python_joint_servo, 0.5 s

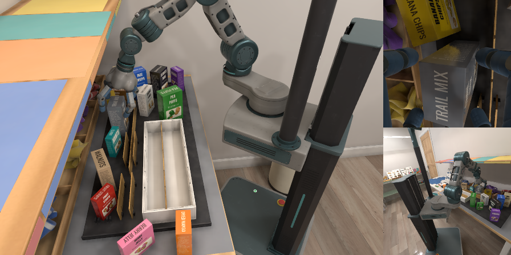R joints 18 -67 24 103 6 33 -124, 553 287 134, 28 19 -94, -95 21 -24, 101, tips 0 -60 158, 60 0 158, 0 60 157, -60 0 157. Torso joints 591. Base. Camera -158 868 704, 42 -66 -62, -85 -53 -1
arm.servo_j([0.319, -1.178, 0.427, 1.803, 0.108, 0.570, -2.168])
arm.gripper.move(0.101)
arm.move_thumb(0.000, -0.060, 0.158)
arm.move_index(0.060, 0.000, 0.158)
arm.move_middle(0.000, 0.060, 0.157)
arm.move_ring(-0.060, 0.000, 0.157)
torso.move(0.591)
base.move(0.000, 0.000, 0.000)

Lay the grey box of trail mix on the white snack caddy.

arm.servo_j([0.320, -1.179, 0.426, 1.805, 0.108, 0.567, -2.168])
arm.gripper.move(0.090)
arm.move_thumb(0.000, -0.055, 0.158)
arm.move_index(0.055, 0.000, 0.158)
arm.move_middle(0.000, 0.055, 0.157)
arm.move_ring(-0.055, 0.000, 0.157)
